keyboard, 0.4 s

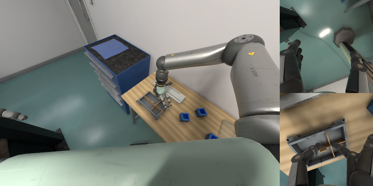R 154 628 385, 8 99 -11, 49 -14 -86, 27, tips 0 -23 145, 23 102 130, 0 22 146, -23 102 129. L -486 313 107, 0 100 0, 100 0 7, 126, tips 0 76 145, 23 -74 147, 0 -74 147, -23 -74 147. Base. Camera 719, 0 83 56, 100 0 0

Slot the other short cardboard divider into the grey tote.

R> d21 r9 w55 i2 e26 index 0 1 -1
